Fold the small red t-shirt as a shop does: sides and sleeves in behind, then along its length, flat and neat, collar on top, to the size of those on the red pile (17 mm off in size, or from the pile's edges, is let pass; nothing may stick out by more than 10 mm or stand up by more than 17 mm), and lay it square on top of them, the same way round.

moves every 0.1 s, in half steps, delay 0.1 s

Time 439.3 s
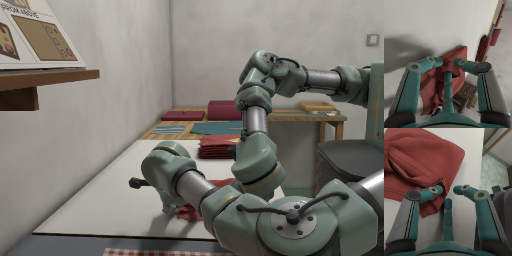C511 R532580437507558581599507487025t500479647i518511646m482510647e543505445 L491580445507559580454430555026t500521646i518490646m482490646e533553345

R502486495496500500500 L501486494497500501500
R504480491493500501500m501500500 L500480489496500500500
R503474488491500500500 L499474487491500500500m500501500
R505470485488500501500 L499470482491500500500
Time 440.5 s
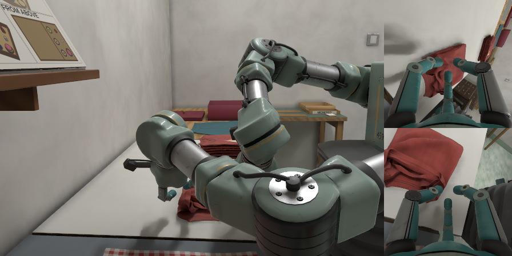C511 R532570430506570571599506486025t500479647i518510647m483510647e543498450 L489570437506568573455437563024t500520646i517490646m482490646e530542341

L502490496
hold
hold
hold
R502500505495498502500t500497500i502501500m497501500 L505498504494500499500t500503500i503499500m498498500
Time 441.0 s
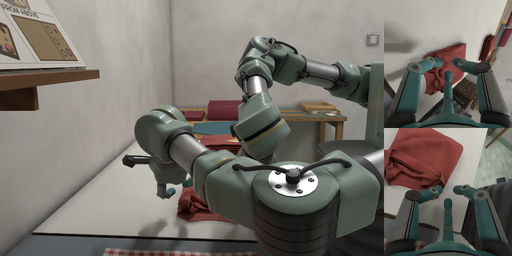C511 R532569429506572570599506486025t500479647i518510647m483510647e543496450 L489568436507570572456438564024t500520646i517490646m482490646e529540341

R501500507488498503500 L508498508487500499500
R501502513481496504500t500498500 L509500510479500497500
R499504517476496505500m499501500 L511502514475502498500
R500506520473494506500 L511502514470502498500
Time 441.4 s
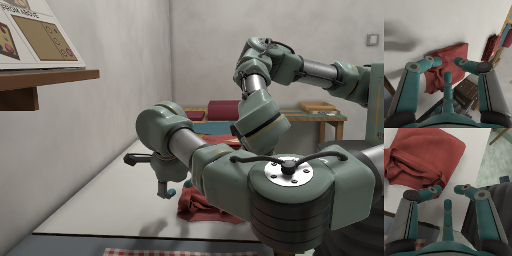C511 R532569430504576565599506487029t500477647i520511647m480511647e542497454 L490569437507574567455442568030t500523646i520489646m480489646e529538343

R498506519469494506500 L515502515466502498500
R499506522466492507500 L516502518463502499500
R498508523464492508500 L516502518460504497500
R498508525464492508500 L515504520460504497500
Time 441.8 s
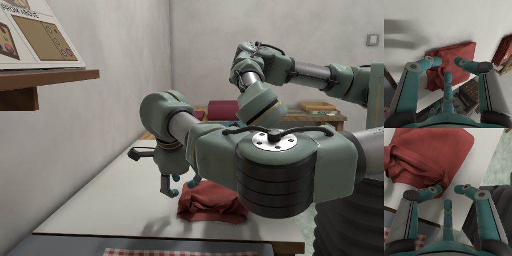C511 R531571433498586550599508490030t500477647i520511647m480511647e539499470 L492570439509585551455458579030t500523646i520489646m480488646e525529351

R498510525462492507500 L515504520460504497500
R496508524464494508500 L516504518460502497500
R498508523464494508500 L514502517461502498500
R497506521468494508500 L515502515464502497500
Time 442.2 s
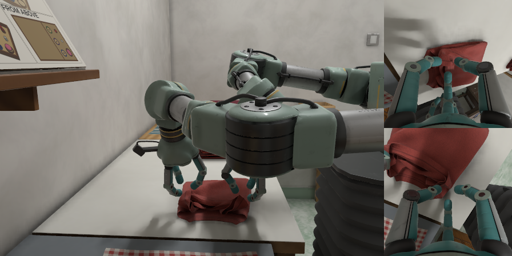C511 R530573436493594533599510492030t500477647i520511647m480511647e539503485 L494572442512594532456476587030t500523646i520489646m480488646e523521362

R500506520471494507500 L513502515468502499500
R499506517475494506500 L512502512472502499500
R499504513479496504500 L511502509477502498500
R500502509486496502500 L508500506483502499500
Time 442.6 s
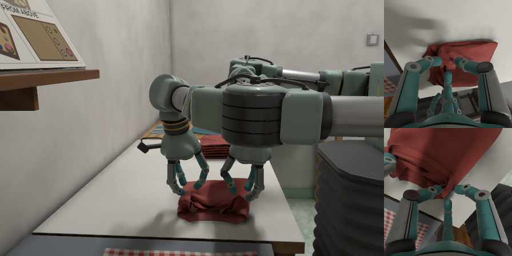C511 R530574438490597520599512493030t500477647i520511647m480511647e540507494 L495572443513598518457489590030t500523646i520489646m480488646e523517370

hold
hold
hold
L501498498
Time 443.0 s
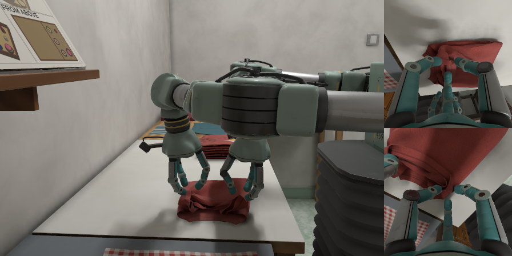C511 R529574439489598515599512494030t500477647i520511647m480511647e541509499 L496573444514598512458495590030t500523646i520489646m480488646e524514375

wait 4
R501498498
R502498496 L503498497
hold
hold
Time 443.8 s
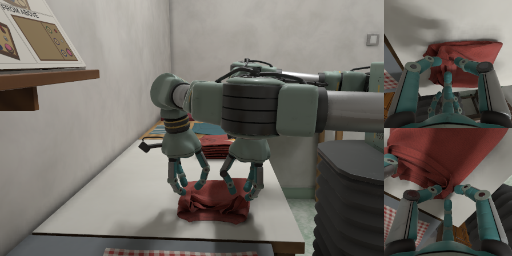C511 R529575438489598515599512494030t500477647i520511647m480511647e541509499 L496573444514598512458495590030t500523646i520489646m480488646e524514376

hold
hold
R500502500 L503500499
R500508500 L502504501
R499514502 L502508501502500501500
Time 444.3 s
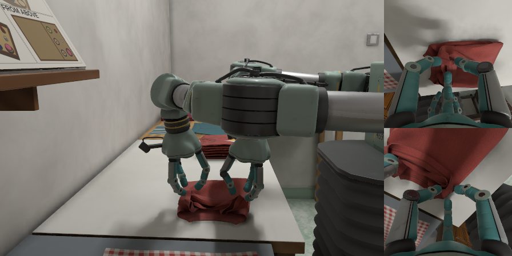C511 R529575438489598515599512494030t500477647i520511647m480511647e541509499 L496573443514598512458495590030t500523646i520489646m480488646e524514375

R501518503 L501512503
R500520504 L503514503
R500522504 L503516503
R500520504 L504514502
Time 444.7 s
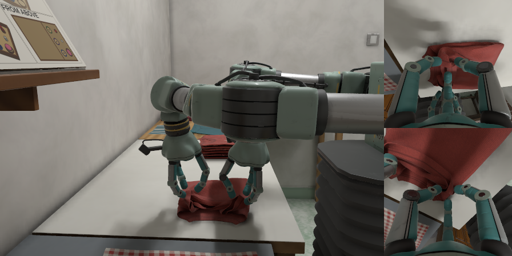C511 R529578439489598515599512494030t500477647i520511647m480511647e541511499 L496575444513598513458494590030t500523646i520489646m480488646e524516375

R501516503 L504512502
hold
hold
L503500499
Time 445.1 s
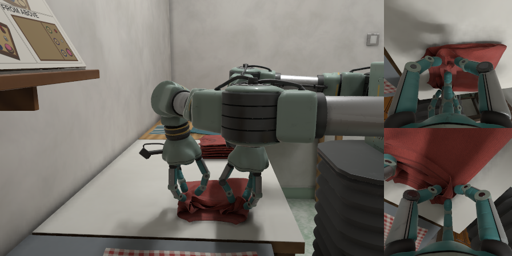C511 R529580439489598515599512494030t500477647i520511647m480511647e541513499 L496577444513598513458494590030t500523646i520489646m480488646e524517376

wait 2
R502498501t500505500i496498500m505497500 Lt500495500i496502500m503502500
R502498501498502499500
Rt500505500i496497500m505497500 L502498501m503502500
Rt500505500i496497500m505497500 Lt500495500i496502500m503502500
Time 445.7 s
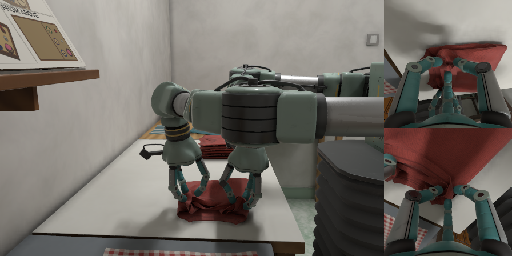C511 R529581439489598515599512494023t500480647i517510647m483510647e541513500 L496577444513598513458494590025t500520646i518490646m482490646e524518376

R503498499500500500500t500505500i496497500m505497500 Li496502500m503502500
Rt500505500i495498500m505497500 L503498499t500495500m504502500
Rt500505500i495498500m505497500 Lt500495500i496502500m504502500
Rt500505500i495497500m506497500 Lt500495500i496502500m504502500
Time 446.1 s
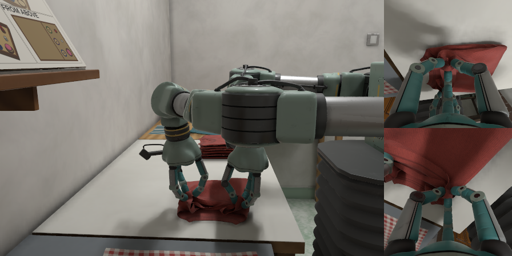C511 R529581439489598514599512493012t500486647i513507647m488507647e541513500 L496577444513598513458494590016t500515646i514492646m485492646e524518376

Rt500505500i495497500m506497500 Lt500495500i496502500m504502500
Rt500506500i495497500m506496499 Lt500495500i496502500m504502500
Rt500507499i494496499m508495498 Lt500495500i496503500m504502500
Ri492495499m505497498 Lt500495500i496503500m504503500
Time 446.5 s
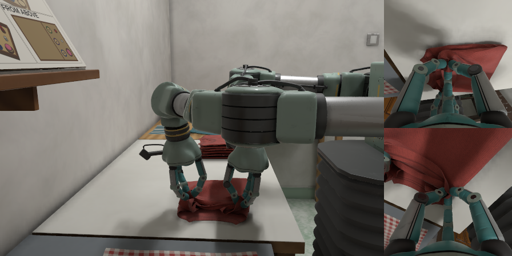C511 R529581439489598514599512493005t500490648i510506649m492505649e541513500 L496577444513598513458494590005t500508647i510494647m490494647e524518376

Rt500505498i495497498m506496497 Lt500494500i495504500m505503500
Rt500514493i484490490m517490489 Lt500498499i494504499m506504499
Rt500523487i474485480m528484480 Li492505498m507505498
Rt500528482i467481473m534480472 Lt500491496i490506495m509506495
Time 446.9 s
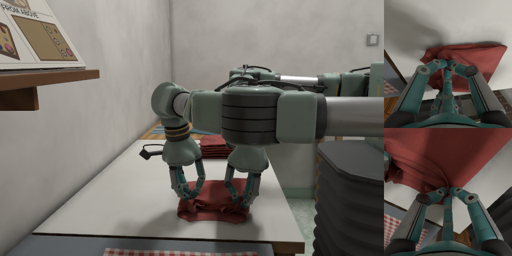C511 R529581439489598514599512493004t500490649i509505649m492505649e541513500 L496577444513598513458494590004t500508649i509494649m491494649e524518376

Ri468481473 Lt500481490i481511486m518511487
Lt500473484i472516476m527516477
Lt500472482i470518473m530518474
Li470519474m529519475
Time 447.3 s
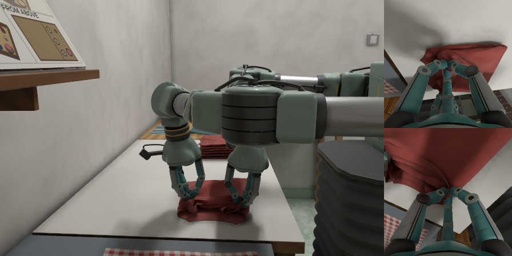C511 R529581439489598514599512493003t500491649i508505649m493505649e541513500 L496577444513598513458494590001t500507648i507494648m493494648e524518376

hold
hold
hold
hold
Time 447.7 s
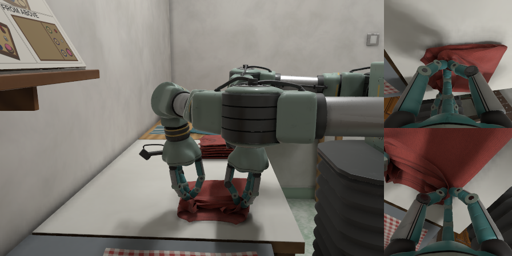C511 R529581439489598514599512493003t500491649i508505649m493505649e541513500 L496577444513598513458494590001t500507648i507495648m493494648e524518376

hold
hold
hold
hold
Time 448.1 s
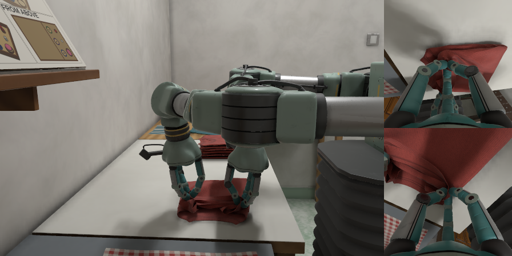C511 R529581439489598514599512493003t500491649i508505649m493505649e541513500 L496577444513598513458494590001t500507648i507495648m493494648e524518376

hold
hold
hold
hold
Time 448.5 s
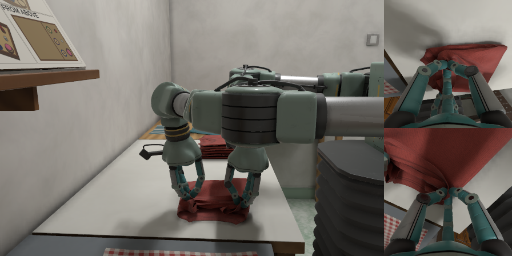C511 R529581439489598514599512493003t500491649i508505649m493505649e541513500 L496577444513598513458494590000t500506648i507495648m493494648e524518376

hold
hold
hold
hold
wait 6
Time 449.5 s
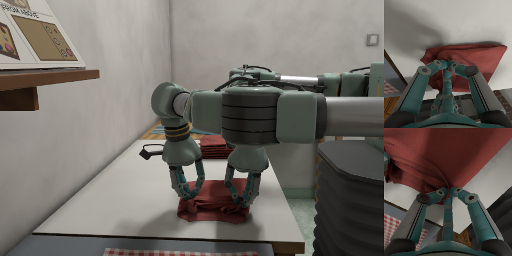C511 R529581439489598514599512493003t500491649i508505649m493505649e541513500 L496577444513598513458494590000t500506648i507495648m493494648e524518376

hold
hold
hold
hold
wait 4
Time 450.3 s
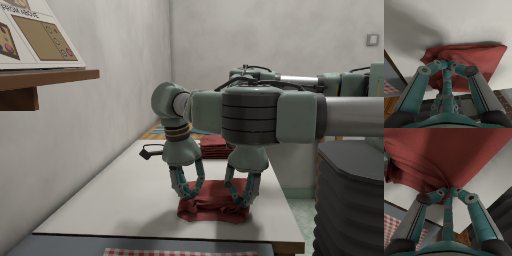C511 R529581439489598514599512493003t500491649i508506649m493505649e541513500 L496577444513598513458494590000t500506648i507495648m493494648e524518376

R502496496504500500500 L500496496504500502500
R503494493508500497500 L499494493508500501500
R505492489512500497500e493492477 L495494487514500502500e498522466
R505490485517500497500 L495494482519500502500
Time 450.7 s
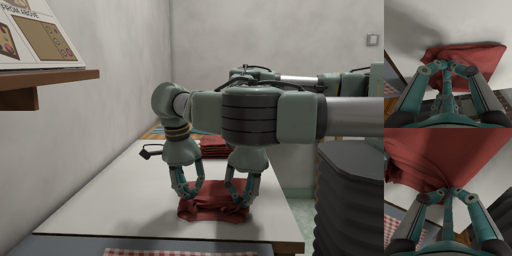C511 R529581439490598516599512493003t500491649i508506649m493505649e541513499 L496577444513598514458493590000t500506648i507495648m493494648e524518375

R506490483519502496500 L494494480521500503500
R504490482522502495500 L494494480523498503500
R504492480525502494500 L492494479524498504500
R504492480526500492500 L495496478527498503500
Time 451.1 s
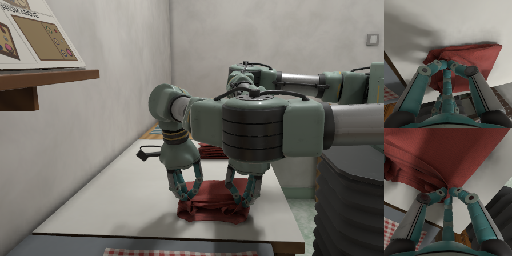C511 R530579437493596526599509494003t500491649i508506649m493505649e539509489 L494577441511596525458482589000t500506648i507495648m493494648e523523365

R505494478527500493500 L493498477527498503500
R507496479527502493500 L493500477528498501500
R507500479528502495500 L492502479528498501500
R506502481528502495500 L494506480529500500500
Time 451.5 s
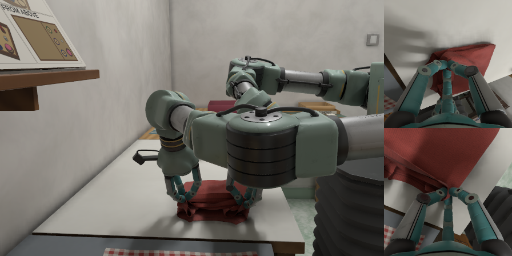C511 R530579434496592538600506494003t500491649i508506649m493505649e538507479 L493576439510592537457470585000t500506648i507495648m493494648e524527357

R506506483527502494500 L495508482528500501500
R503506484524502495500 L497512483526500501500
R504506486522502495500 L496512485523498502500
R504506486521500496500 L497512488522498501500
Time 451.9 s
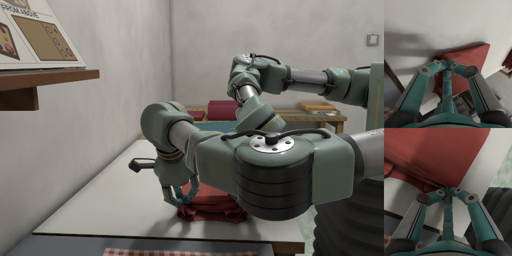C511 R531579432499586551600504494003t500491649i508506649m493505649e538505467 L491578436509586550457458580000t500506648i507495648m493494648e526533349

R505506489519500497500 L498510490520498500500
R504506491516500498500 L500508491517498501500
R502504495
L501502498
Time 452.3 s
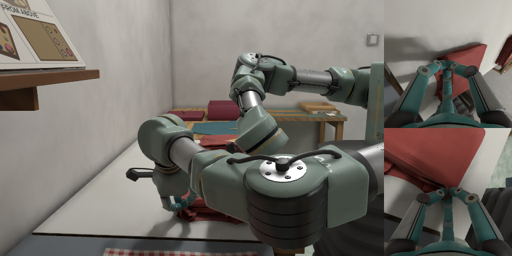C511 R531581430501579561600503494003t500491649i508506649m493505649e540505457 L491580434509579560456449574000t500506648i507495648m493493648e529540343

hold
hold
hold
hold
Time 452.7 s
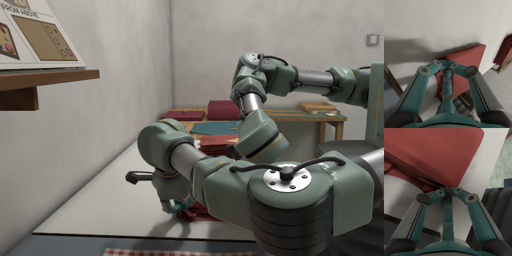C511 R531581429501579562600503494003t500491649i508506649m493505649e540506457 L491580434508579561456448573000t500506648i507495648m493493648e529541343

hold
hold
R503498503 L503496503
hold
hold
hold
R504498502
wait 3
